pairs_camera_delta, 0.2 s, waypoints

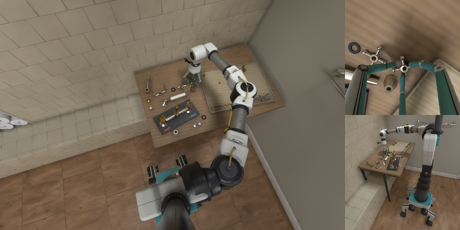R 145 -251 1196, 0 35 94, 97 -23 8, 40, tips 0 -26 199, 23 13 199, -23 13 200. Base. Camera 1814, 0 -36 -93

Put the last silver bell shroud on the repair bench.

position x=-3 y=+2 z=-48 rotation rx=-0.1 ry=+0.5 rz=+1.4 grip=+16 thumb thumb_x=+0 thumb_y=-8 thumb_z=+0 index index_x=+7 index_y=+4 index_z=+0 middle middle_x=-7 middle_y=+4 middle_z=+0 | base forward=+0 left=+0 turn_left=+0.0
